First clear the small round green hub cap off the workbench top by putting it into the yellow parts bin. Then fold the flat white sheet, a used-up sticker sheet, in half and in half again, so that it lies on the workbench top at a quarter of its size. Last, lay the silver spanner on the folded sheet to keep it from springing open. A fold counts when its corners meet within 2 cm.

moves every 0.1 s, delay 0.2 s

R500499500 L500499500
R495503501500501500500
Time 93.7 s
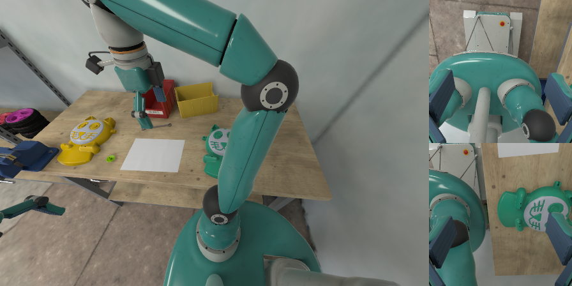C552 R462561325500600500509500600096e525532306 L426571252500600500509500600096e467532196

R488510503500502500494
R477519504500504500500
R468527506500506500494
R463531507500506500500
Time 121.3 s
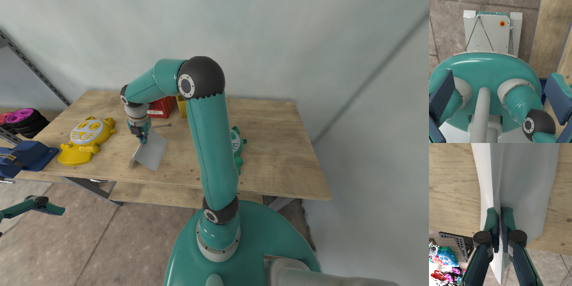C552 R422619350472596501596528495002e496535317 L426571252500600500509500600096e467533196

R497492500500500505500
hold
R500499501500500501500
hold
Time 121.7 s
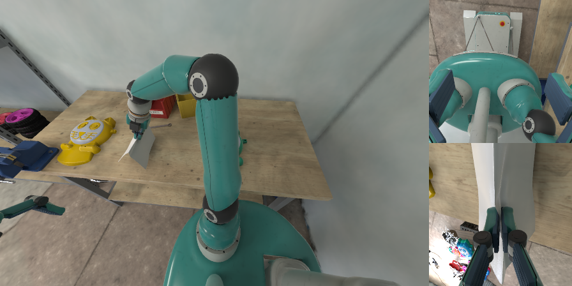C552 R419613350458591502591542496002e501533314 L426571252500600500509500600096e467533196

hold
hold
hold
hold
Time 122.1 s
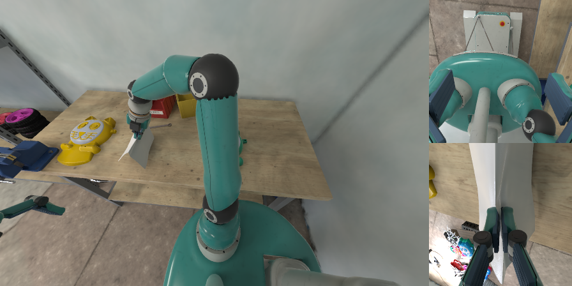C552 R419613350457590502590543496002e501533314 L426571252500600500509500600096e467532196

R499500499500500504500
R498502499500500508500
R497503500500500512500
R496504500501500515500
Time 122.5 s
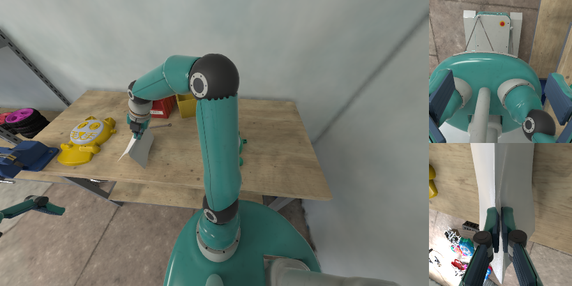C552 R419614350454589502589546496002e502533314 L426571252500600500509500600096e467532196

R497505500501500516500
R499505500501500515500
R501507500501500513500
R503509500501500512500
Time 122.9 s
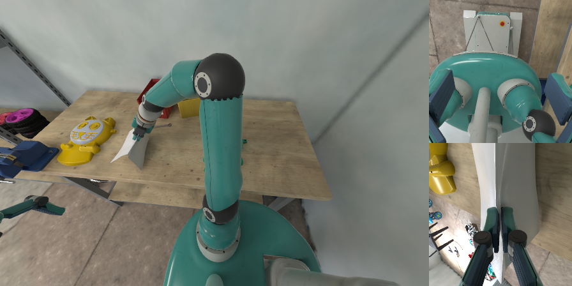C552 R418616350438579502578562496002e504532313 L426571252500600500509500600096e467533196

R504511500501500512500
R505514500501500513500
R508519500501500515500
R511522501502500514500
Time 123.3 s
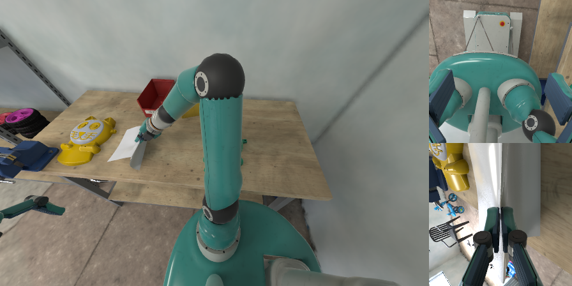C552 R419621349425566503566575496002e503533314 L426571252500600500509500600096e467533196

R512523502502501509500
R511523501
R510523500500500501500
R509521499
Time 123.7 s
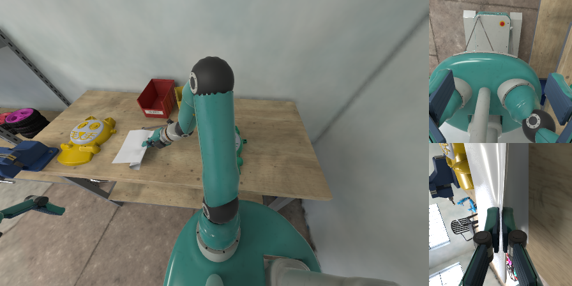C552 R423630350414551504551586497002e499538323 L426571252500600500509500600096e467532196

R507516499
R505510500500500500513
hold
hold
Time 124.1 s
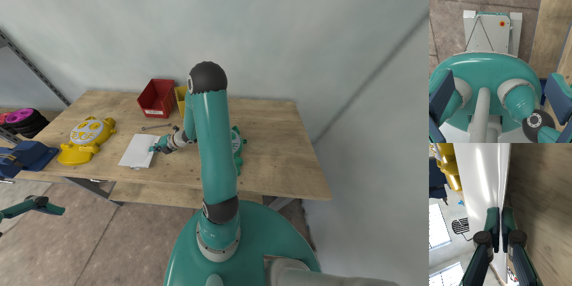C552 R427640349413550505550587497002e497543330 L426571252500600500509500600096e467532196

hold
hold
hold
hold
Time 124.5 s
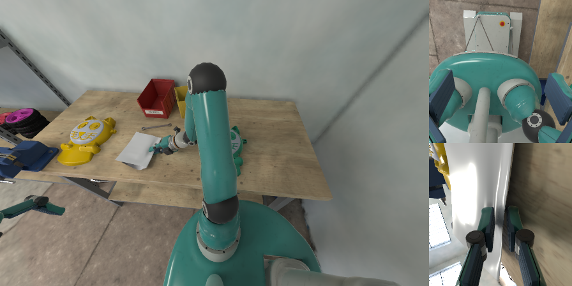C552 R427641350413550504550587497015e497544332 L426571252500600500509500600096e467532196

hold
hold
hold
hold
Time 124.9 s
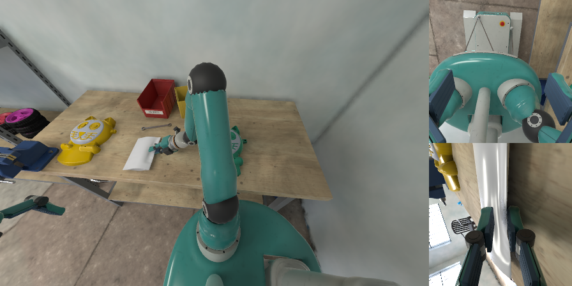C552 R427641350413550504550587497015e497544331 L426571252500600500509500600096e467532196

R505496499
R510493499
R516490499
R519488499501499499500
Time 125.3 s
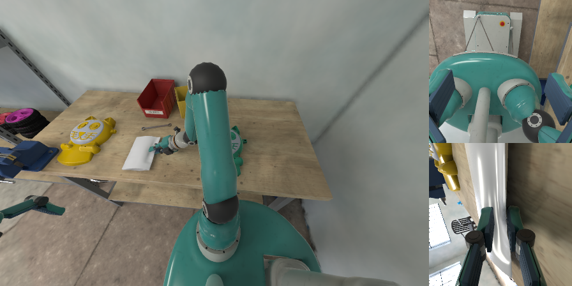C552 R428640349413550504550587497015e497543331 L426571252500600500509500600096e467532196

R515489499503495497500
R508491499504491495504
R504494499506488493500
R502496499507487492507
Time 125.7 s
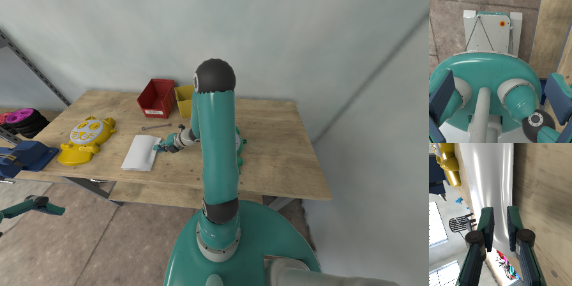C552 R435636349414551503551586501015e502539326 L426571252500600500509500600096e467533196

R501496499507486492500
R501496500508486491500
R501496500508486491500
R501496499507486492505
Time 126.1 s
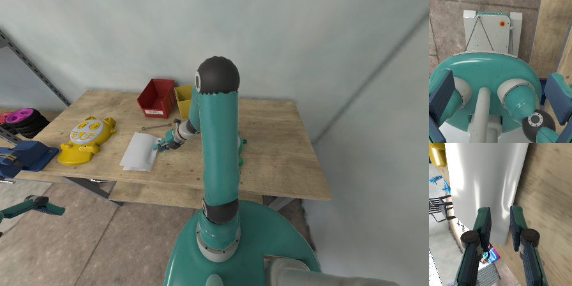C552 R436634349422562491559577522022e503537321 L426571252500600500509500600096e467532196

R502496499507486492500
R501496500508486491500
R501496500508486491500
R501496499508486492505
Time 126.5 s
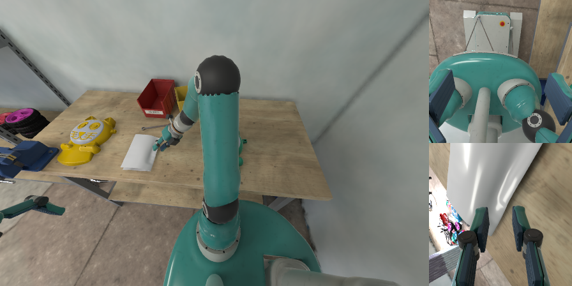C552 R437633348434573484562565544027e503536319 L426571252500600500509500600096e467532196

R502496499507486492500
R502496499507486491500
R501496500508486491500
R501496500508486492505
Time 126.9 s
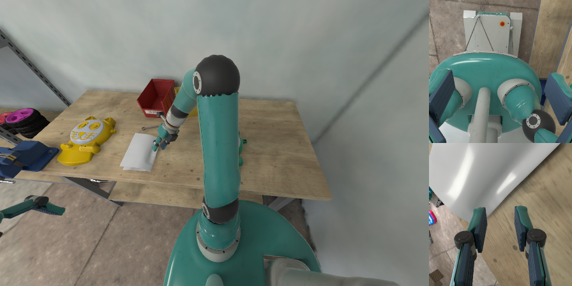C552 R437632348446582481558553561032e502535319 L426571252500600500509500600096e467532196

R502496500507486492500
R502496500507487492500
R501496500508486491500
R501496500508486491505
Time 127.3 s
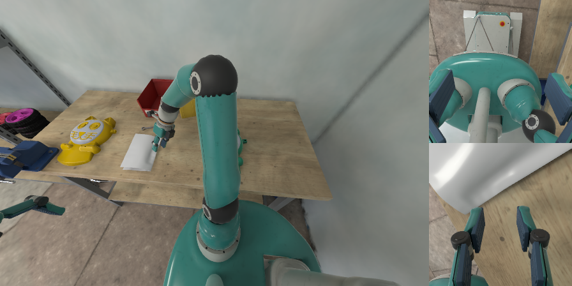C552 R438630348461590481549538578037e501535318 L426571252500600500509500600096e467532196

R501495500507486492500
R502495500507486492500
R502496500508486492500
R501496500508486491505
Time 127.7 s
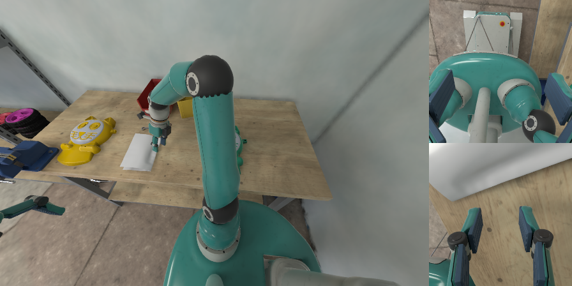C552 R438629348477596485535522591042e499535318 L426571252500600500509500600096e467532196

R501495500507487491500
R501495501507487492500
R501496501506489494500
R501497501505492495500
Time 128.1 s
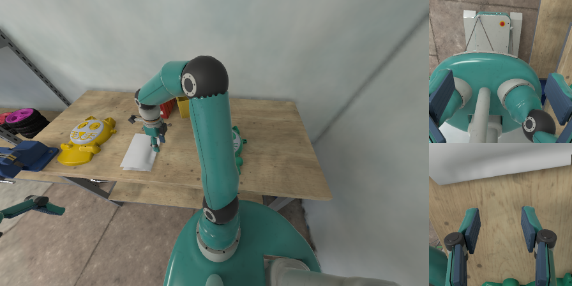C552 R439627349494600494515506599047e496535318 L426571252500600500509500600096e467532196

R501498500
hold
hold
R495502500500499500500
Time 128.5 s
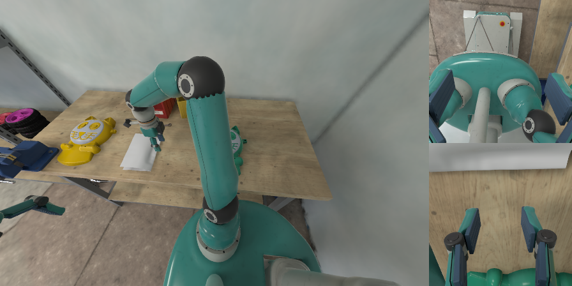C552 R439626349500600500505500600047e495536318 L426571252500600500509500600096e467532196

R488506500
R481510500500499500500
R477513500500499500500
R478516500500499500500
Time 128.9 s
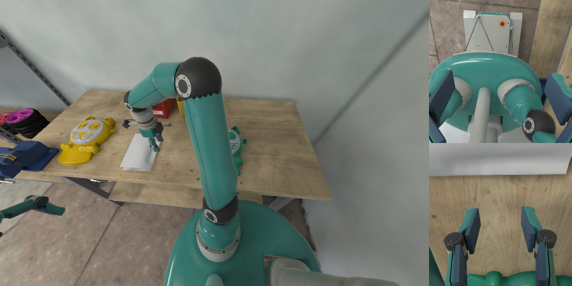C552 R436628349500600500504500600047e492537319 L426571252500600500509500600096e467533196

R482518500
R489520500500499501500
R495520500
R498516500
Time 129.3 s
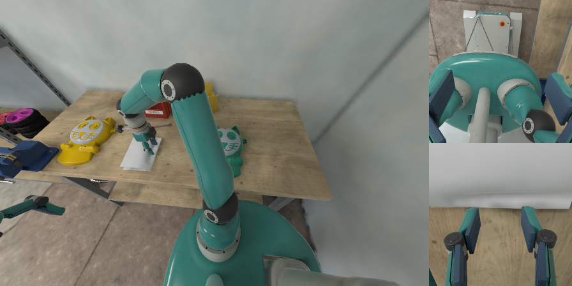C552 R426636349501600500503500600047e482542324 L426571252500600500509500600096e467532196

R499510500
R500506499
R501504499
R501502500
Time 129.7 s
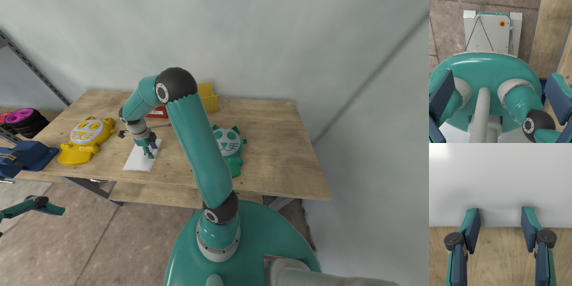C552 R425643349500600500502500600047e479544325 L426571252500600500509500600096e467532196

R501502500500500500490
R501502500500500499490
R501502500500500499490
R501503500500500500490
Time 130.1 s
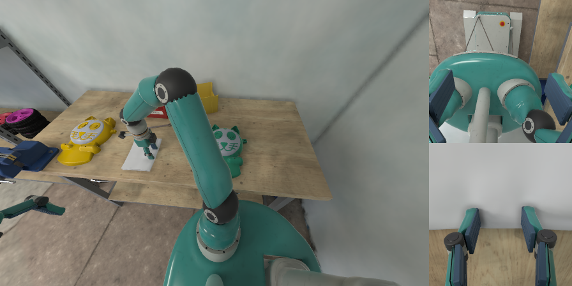C552 R425643349500600500502500600047e479544325 L426571252500600500509500600096e467533196

R501503500499500500490
hold
hold
hold
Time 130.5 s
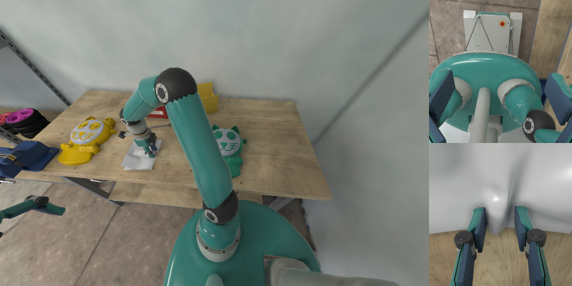C552 R425643349500600500502500600028e479544325 L426571252500600500509500600096e467533196

R501504499500500500490
R501504499500500500490
R501504499499500499490
R500504500499500499491
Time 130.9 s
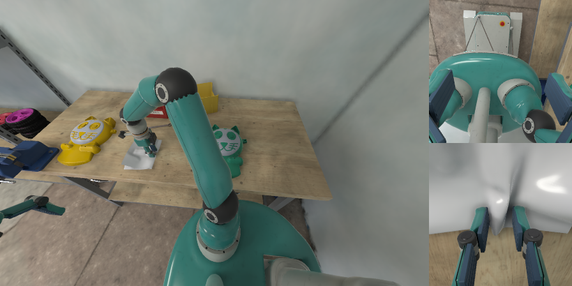C552 R425643349499600501502499600019e479544325 L426571252500600500509500600096e467533196

hold
hold
R501504499
hold
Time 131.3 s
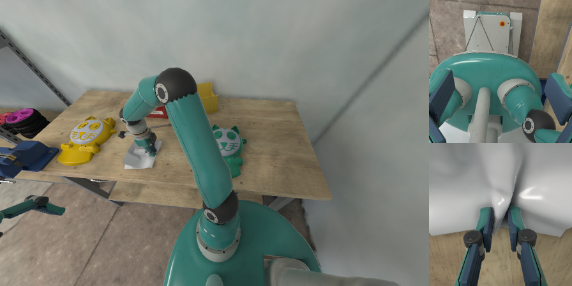C552 R425643349500600500502500600014e479544325 L426571252500600500509500600096e467533196

hold
hold
R501502499500500499495
R501500499500500499495
R501500499499500500495
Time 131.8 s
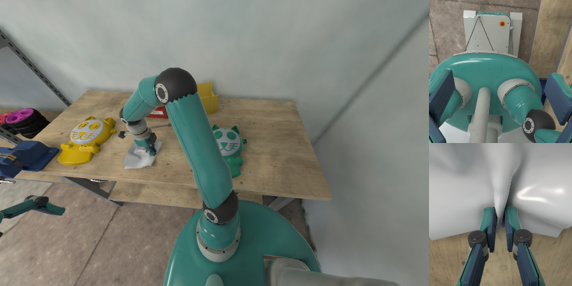C552 R425643349500600500503500600010e479544325 L426571252500600500509500600096e467533196

R501499500
R501494500501500500500
R501487500
R500478499502500500500
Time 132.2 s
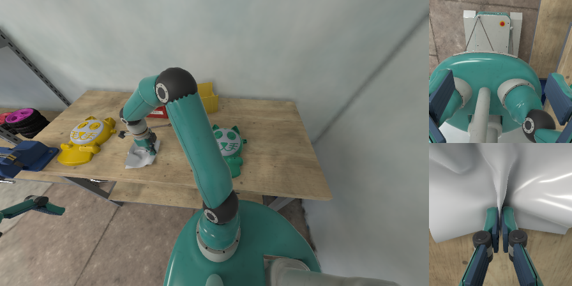C552 R425643349500600500503500600002e480544325 L426571252500600500509500600096e467532196

R500472500503500500500
R501471501506500499500
R500474503508500499500
R500479504512500500500
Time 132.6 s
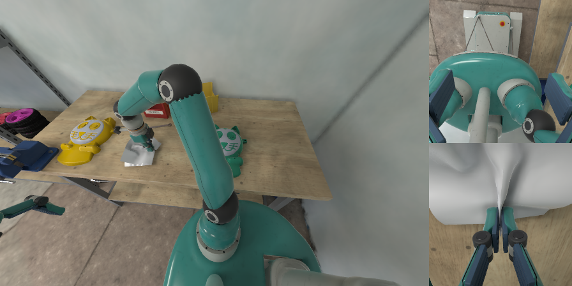C552 R425633349500600504502496600002e483541322 L426571252500600500509500600096e467533196

R501483505515500500500
R501484506516500499500
R500485506516500499500
R500488505513500500500
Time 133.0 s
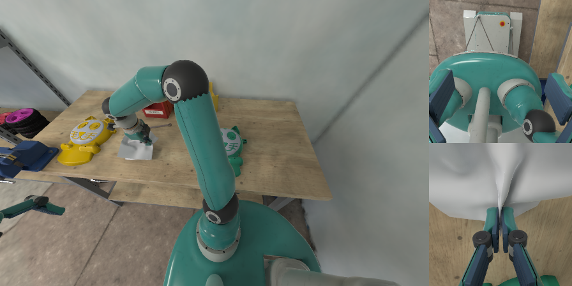C552 R425624351501596526502473596002e487537317 L426571252500600500509500600096e467533196

R500491504509500500500
R501495502505500500500
hold
hold
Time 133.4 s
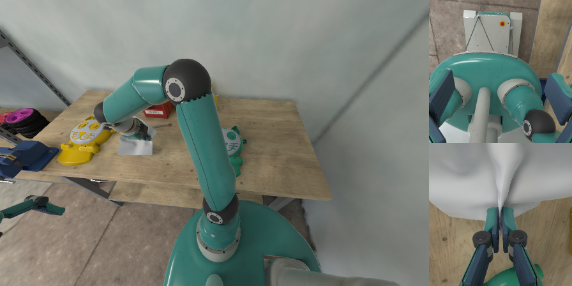C552 R425620353501592540502460592002e488536316 L426571252500600500509500600096e467533196

hold
R501499502504500499500
R501500503508500499500
R500500504513500500500
R500500505517500500500
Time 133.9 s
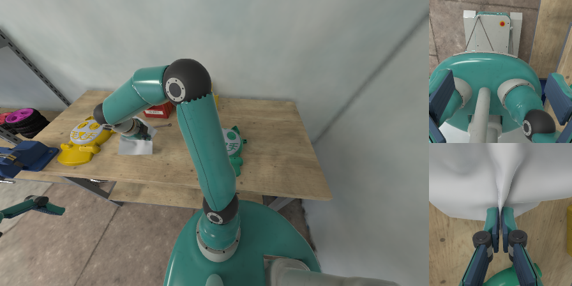C552 R425620353501590543502457590002e488536315 L426571252500600500509500600096e467532196

R501500505518500499500
R501500505518500499500
R500500506519500500500
R500500506519500500500
